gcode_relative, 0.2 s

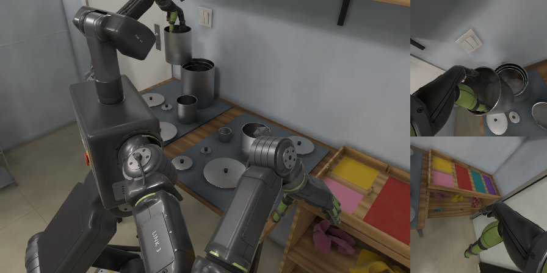R 310 -426 1071, 0 0 -100, 96 -29 0, 96, tips 15 -12 123, 21 106 124, 4 106 125, -13 107 122, -28 104 102. L 437 559 1173, 0 0 -100, -82 -57 0, 82, tips 17 -4 127, 23 -106 124, 6 -98 128, -10 -40 66, -21 -39 60. Base. Camera -101 -727 1611, 39 71 -59, 89 -46 2

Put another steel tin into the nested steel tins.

T2 G91 G1 X16.3 Y-16.5 Z-2.0 A0.2 B0.1 C-2.5 S96.0
T2 M100 (index) 0.9 -0.3 -0.1
